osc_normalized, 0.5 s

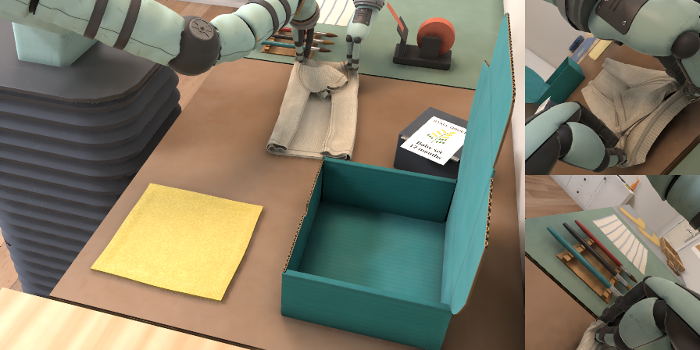R 412 232 41, -1 0 -100, 7 100 -1, 0, tips 12 29 105, 20 40 105, 5 41 107. L 523 225 41, 0 -1 -100, 0 100 -1, 2, tips 10 -34 105, 14 -47 106, 4 -49 104. Base. Camera 657 -894 642, -22 74 -63, 96 28 0

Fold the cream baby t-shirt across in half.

[0.002, 0.053, 0.017, 0.000, 0.000, 0.000, 1.00, 0.000, 0.000, 0.000, 0.000, 0.000, 0.000, 0.000, 0.000, 0.000, 0.002, 0.038, 0.011, 0.016, -0.009, -0.001, 1.00, 0.000, 0.000, 0.000, 0.000, 0.000, 0.000, 0.000, 0.000, 0.000, 0.000, 0.000, 0.000]
